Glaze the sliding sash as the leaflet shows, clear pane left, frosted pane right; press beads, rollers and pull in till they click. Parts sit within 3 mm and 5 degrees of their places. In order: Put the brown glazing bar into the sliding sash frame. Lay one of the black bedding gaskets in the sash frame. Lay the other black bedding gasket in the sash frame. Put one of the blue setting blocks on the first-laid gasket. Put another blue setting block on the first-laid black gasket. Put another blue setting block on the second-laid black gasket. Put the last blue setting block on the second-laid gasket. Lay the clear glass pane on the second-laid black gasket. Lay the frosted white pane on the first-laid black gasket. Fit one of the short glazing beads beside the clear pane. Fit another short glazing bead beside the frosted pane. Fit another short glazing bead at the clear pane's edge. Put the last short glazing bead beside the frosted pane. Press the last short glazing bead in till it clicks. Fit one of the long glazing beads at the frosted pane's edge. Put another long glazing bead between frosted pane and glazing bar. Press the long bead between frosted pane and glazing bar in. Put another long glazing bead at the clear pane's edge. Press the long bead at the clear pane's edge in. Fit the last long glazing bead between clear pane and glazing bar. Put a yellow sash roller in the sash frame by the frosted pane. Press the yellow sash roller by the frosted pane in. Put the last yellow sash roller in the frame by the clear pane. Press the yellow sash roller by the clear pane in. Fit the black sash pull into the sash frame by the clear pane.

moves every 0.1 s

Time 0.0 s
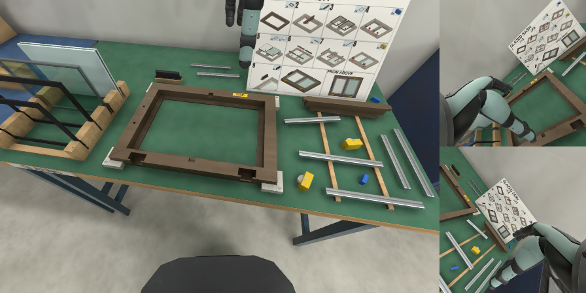C556 R602521297501600500498500600081t513490603i518589604m503589605e534482267 L507524305499600502502502400080t513510603i518411604m503410605e431485273

R499498499 L499499499
B502496498
B506486492
B511474485
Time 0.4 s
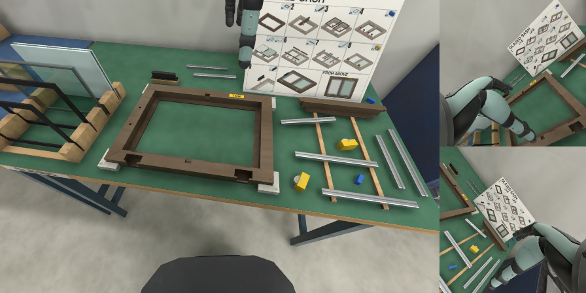C556 R602520297502600500498500600081t513490603i518589604m503589605e536482268 L507524305500600502502502400080t513510603i518411604m503410605e434485274

R508503501 B516462478
B519453473
B521447470
B522446469
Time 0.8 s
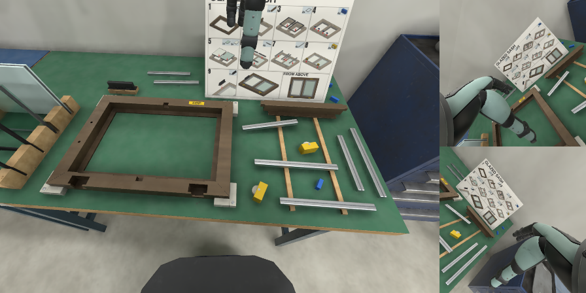C556 R602521297501600500498500600081t513490603i518589604m503589605e530482266 L507524305499600501502501400080t513510603i518411604m503410605e428485271

B521449470
L496497496 B519454473
B515463479
B510475485
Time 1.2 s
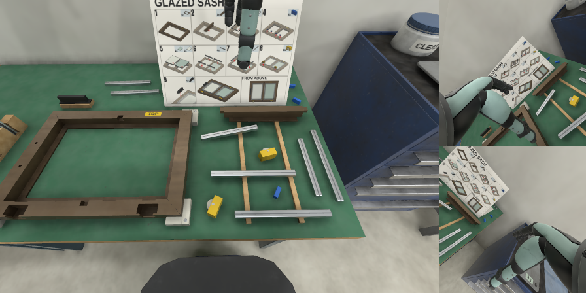C556 R601521296501600500498500600081t513490603i518589604m503589605e532482266 L506524304499600501502501400080t513510603i518411604m503410605e430485272

B505489493
hold
hold
hold
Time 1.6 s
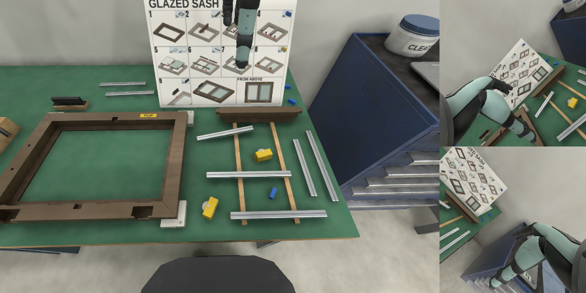C556 R601520296502600500498500600081t513490603i518589604m503589605e533482267 L506523304500600502502502400080t513510603i518411604m503410605e431485273

hold
hold
hold
hold
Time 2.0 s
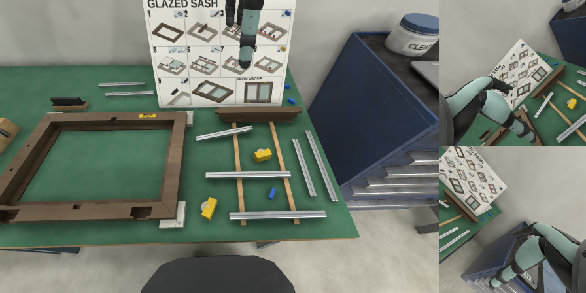C556 R602521296501600500498500600081t513490603i518589604m503589605e533482267 L507524305499600501502501400080t513510603i518411604m503410605e431485273

hold
hold
L502507505t500499500i500501500m500502500
L507518513t500493501i500507501m500507500
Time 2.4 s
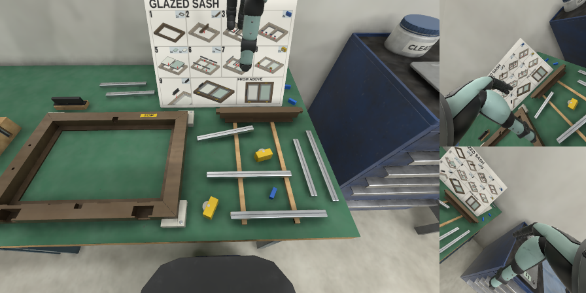C556 R602521296501600500498500600081t513490603i518589604m503589605e534482267 L508526307499600501502501400080t513510604i518412605m503411605e432486274

L511528520t500489501i500512501m500512500
L514536524t500485501i500514501m500512500
L514539526t500487500i500512500m500512500
L514540526t500488500i500511500m500512500
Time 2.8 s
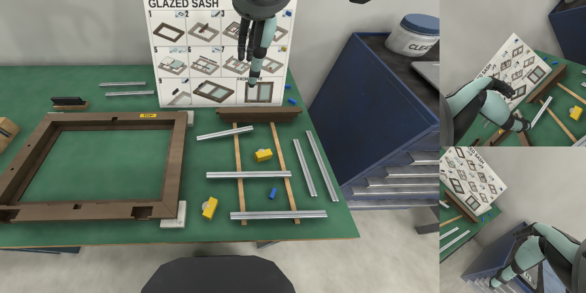C556 R602521296501600500498500600081t513490603i518589604m503589605e534482267 L514543318499600501502501400054t513494605i518428606m503426605e438494283

L515540525t500495500i500503500m500503500
L516539525t501481498i500512499m500508499
L515539527t500498500i500502500m500503500
L514540528t501487498i500509499m500506499
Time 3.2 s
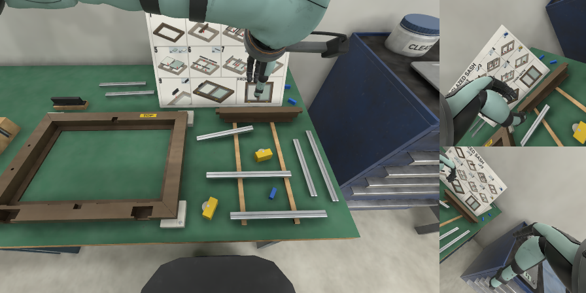C556 R602521296501600500498500600081t513490603i518589604m503589605e534482267 L521561330499600501502501400035t513483604i518436605m503433605e446506291

L513540528t499506500i500497500m500500501
L512540527
L513540527
L515540526
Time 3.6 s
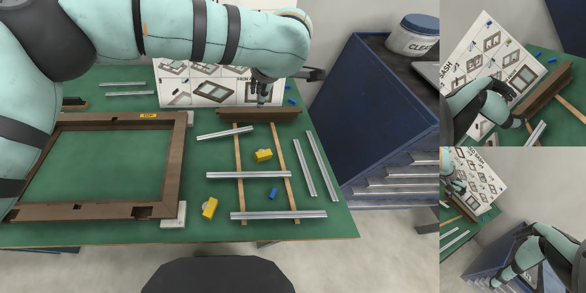C556 R602521296501600500498500600081t513490603i518589604m503589605e534482267 L527579342499600500502500400040t512487604i518434605m503433606e455521297

L514538524502499499500
L512533521m500500499
L508525515
L504516507
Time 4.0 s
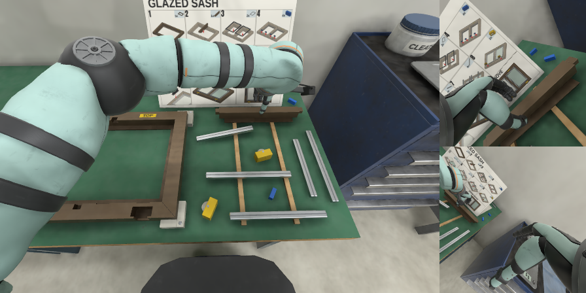C556 R602521296501600500498500600081t513490603i518589604m503589605e534482266 L532593350499600501503501400041t512488604i518434605m503433605e463535297

L501507502
hold
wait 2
L499498499500500500500
hold
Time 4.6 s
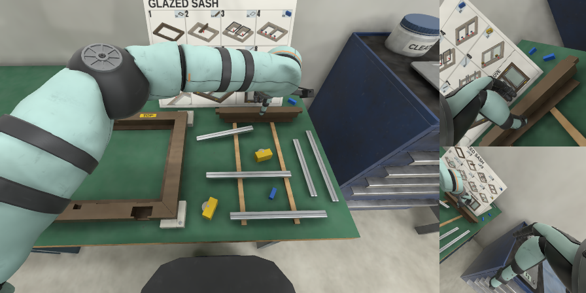C556 R602521296501600500498500600081t513490603i518589604m503589605e534482267 L532594351499600502503502400041t512488604i518434605m503433605e464537297

L500502499500501500500
L500508499501501501500
L499512498501501502500
L499513498501502502500
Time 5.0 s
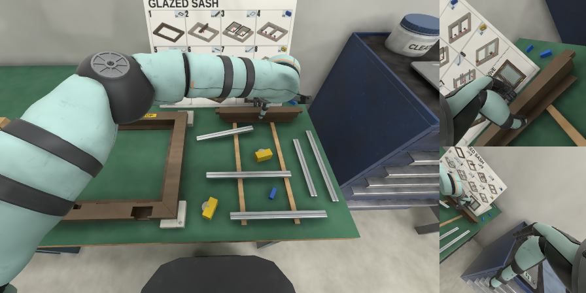C556 R602521296501600500498500600081t513490603i518589604m503589605e534482267 L533599351497600503501503400041t512488604i518434605m503433605e465539297

L499509498t500494500i500505500m500505500
L498503499500501498500t500489500i500511500m500511500
Lt500488500i500512500m500511500
Lt500490500i500512500m500511500
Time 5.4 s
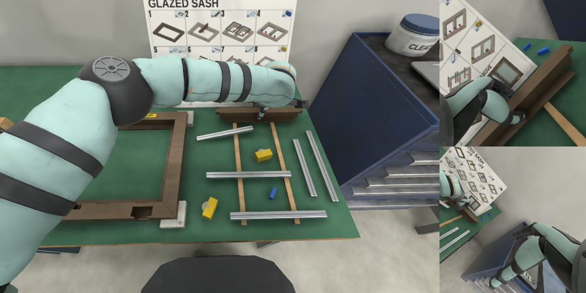C556 R601521296501600500498500600081t513490603i518589604m503589605e534482267 L533601351498600503500503400024t512479604i518443605m503442605e464540298

Lt500491500i500505500m500510500
Lt501497499i500503499m500500499
Lt502486495i499509496m500502497
Lt503477491i499515494m500505496
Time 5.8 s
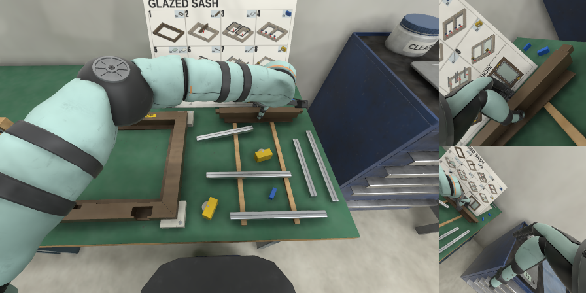C556 R602521296501600500498500600081t513490603i518589604m503589605e534482267 L533601351498600503500503400019t513477604i518445605m503444604e464540298

L499494499t503476490i499516494m500507497
L499486499t503475491i499518494m500509498
L499479499
L499474498t502476491i500518493m501509497
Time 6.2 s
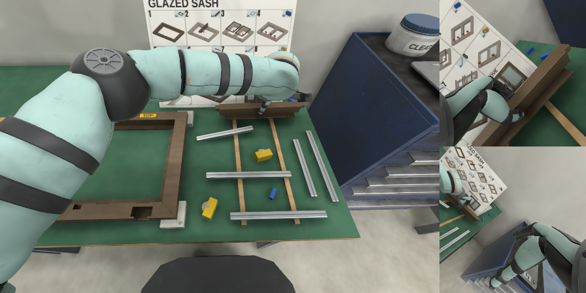C556 R602521296501600500498500600081t513490603i518589604m503589605e534482266 L533595351499600503500503400018t513476604i516445605m503445605e464538297

L499475497
L499481498
L499488499
hold
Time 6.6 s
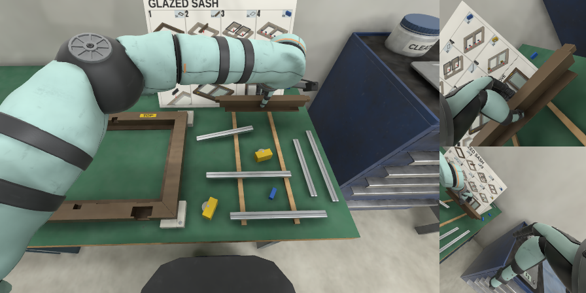C556 R602521296501600500498500600081t513490603i518589604m503589605e534482267 L533588351499600503500503400018t512477604i518446605m504445605e463534297

hold
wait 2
L499497498
L499496497
hold
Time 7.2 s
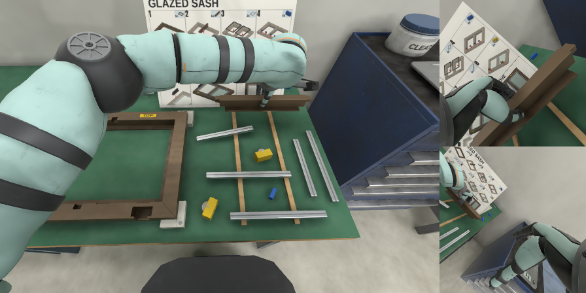C556 R602521296501600500498500600081t513490603i518589604m503589605e534482267 L533588350498600503500503400018t512477604i518446605m504445605e463534297

hold
hold
B495504500
B485513500
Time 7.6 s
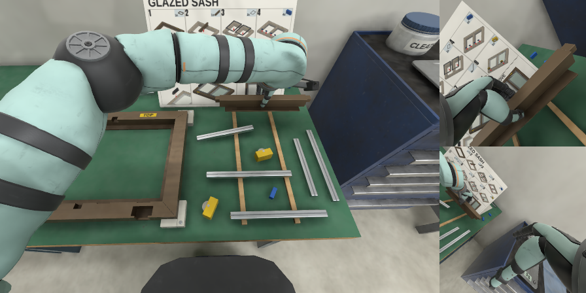C556 R601521296501600499498501600081t513490603i518589604m503589605e533482266 L532588350498600502500502400018t512477604i518446605m504445605e462533296

B475524501
B467532501
L493494494501500499500 B461536501
B461536501
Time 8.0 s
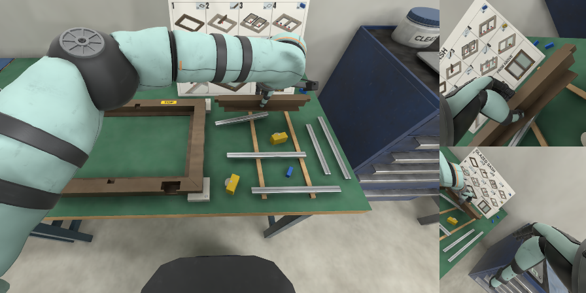C556 R601520295502600500498500600081t513490603i518589604m503589605e533481265 L532587350499600503500503400018t512477604i518446605m504445605e462533297

B466532501
Lt504475490i499517494 B473525500
B483515500
hold
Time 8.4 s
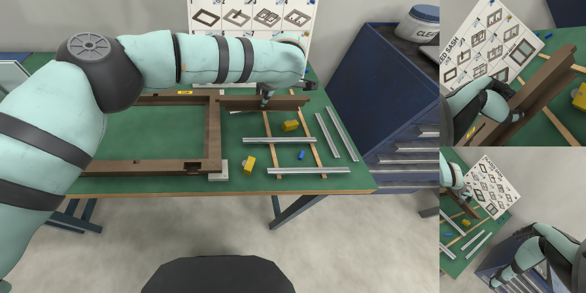C556 R602521297502600500498500600081t513490603i518589604m503589605e535482269 L533588351499600503500503400018t513477604i519446605m504445605e465534299

hold
hold
hold
hold
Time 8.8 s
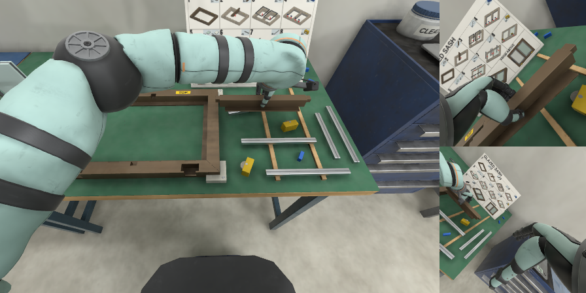C556 R602521296501600500498500600081t513490603i518589604m503589605e533482266 L532588350499600503500503400018t513477604i520446605m504445605e462533297

hold
hold
hold
R500499500 L489498499500505500500
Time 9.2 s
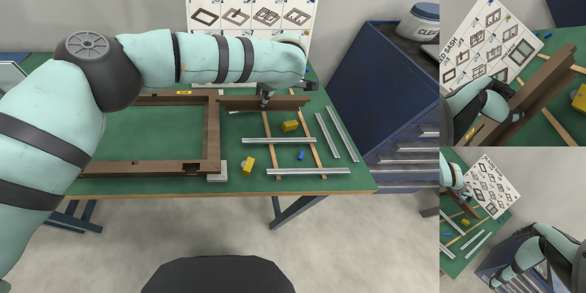C556 R602521296501600500498500600081t513490603i518589604m503589605e534482267 L533588350499600503500503400018t513477604i520446605m504445605e463533298

L477497497500511500500
L468498495500515500500
L463499494500518500500
L462500493499519500500
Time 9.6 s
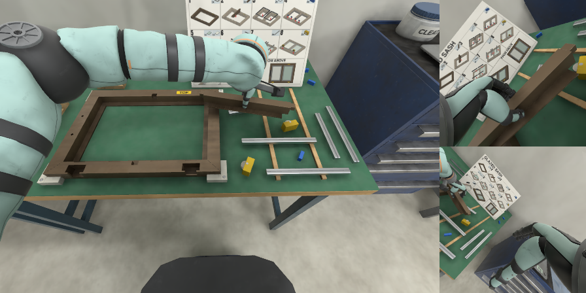C556 R601521296501600500498500600081t513490603i518589604m503589605e534482266 L520588349499600504478504403018t513476604i520446605m504445605e444533300

L464501492499518500500
L465501493499518500500
L465500494499519500500
L465500495499519501500
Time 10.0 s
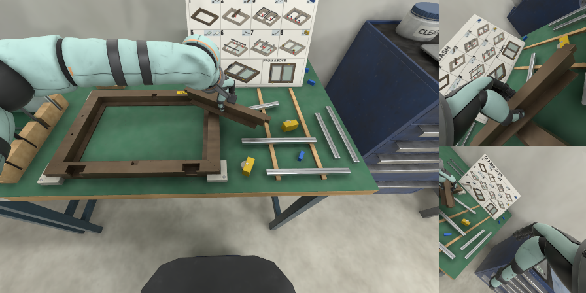C556 R602521296501600500498500600081t513490603i518589604m503589605e534482266 L503589346501600503449503414018t513476604i520446605m504445605e423536299

L465499495499519501500
L465500494499519500500e464505487
L464501493500518500500
L463502494500518500500
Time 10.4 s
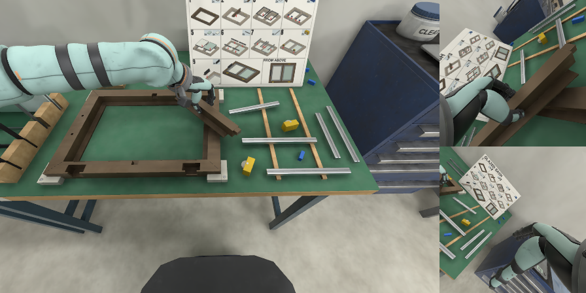C556 R602521296501600500498500600081t513490603i518589604m503589605e534482266 L487590343501600503427503432018t513476604i520446605m504445605e407538293

L462501494499519500500
L462500494499519500500
L463500493499519500500
L464499491499519500500
